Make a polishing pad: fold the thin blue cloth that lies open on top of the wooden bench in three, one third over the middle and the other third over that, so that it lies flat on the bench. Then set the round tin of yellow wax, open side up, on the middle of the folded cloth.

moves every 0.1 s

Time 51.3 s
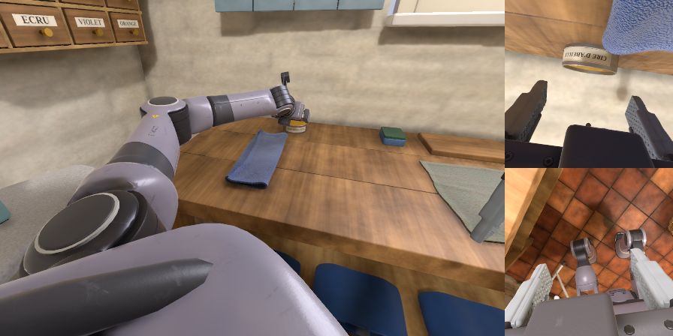C531 R567550281500600500545500410094e575505210 L533564443533547582407500537094e457539356

L502507505
L504513510
L506517515
L508518517
L509518520
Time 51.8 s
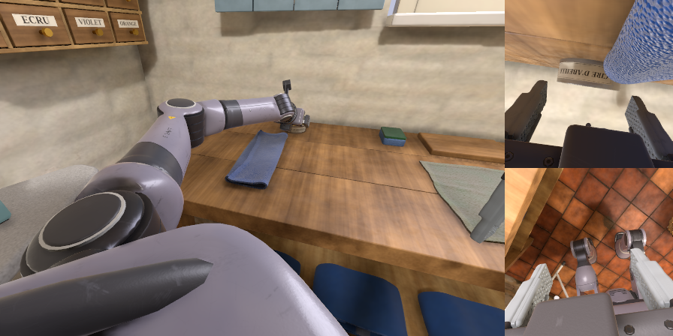C531 R567550281500600500545500410094e575505210 L536572450533547582407500537094e464540356

L509515521
L508509520
L507505517
L505503514
L504502511
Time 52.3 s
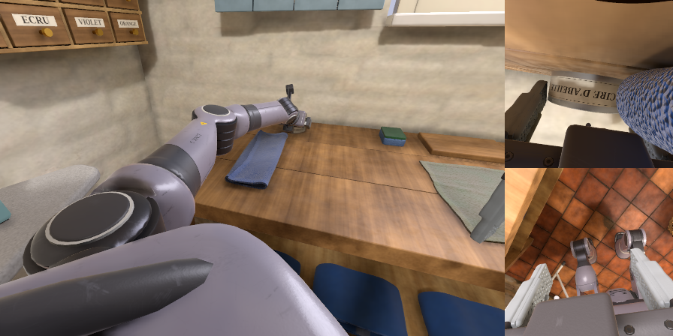C531 R567550281500600500545500410094e575505210 L540576460533547582407500537094e479543356

hold
L501500502
hold
hold
L500500500500500501495
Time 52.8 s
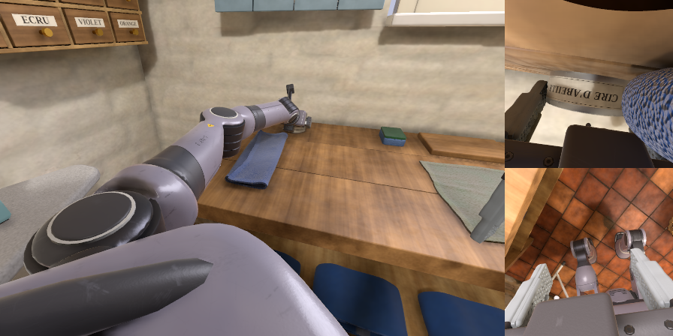C531 R567550281500600500545500410094e575505210 L540576461533547582407500537094e483544355

hold
hold
L500500500
hold
L500500500500500499495
